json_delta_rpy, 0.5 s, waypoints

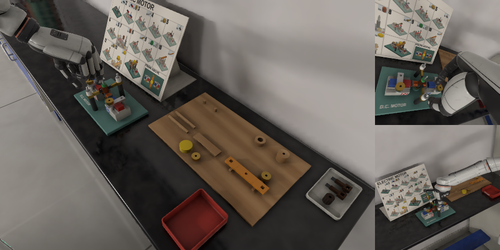R 624 207 140, 3 -3 -100, 64 -77 5, 21, tips 21 36 177, 21 96 178, 9 61 98, -14 57 87, -31 57 78. Base. Camera 216 -368 606, 60 33 -73, 47 -88 -1

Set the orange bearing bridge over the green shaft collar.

{"arm": {"position": {"x": -4.0, "y": -154.2, "z": 21.3}, "rotation": {"roll": -0.3, "pitch": 0.2, "yaw": 7.6}, "thumb": {"thumb_x": -0.4, "thumb_y": 0.0, "thumb_z": 0.3}, "index": {"index_x": 0.1, "index_y": -0.3, "index_z": -0.6}, "middle": {"middle_x": 0.2, "middle_y": -0.2, "middle_z": 5.1}, "ring": {"ring_x": 0.1, "ring_y": -0.1, "ring_z": 6.8}, "little": {"little_x": 1.5, "little_y": -1.6, "little_z": 6.4}}}
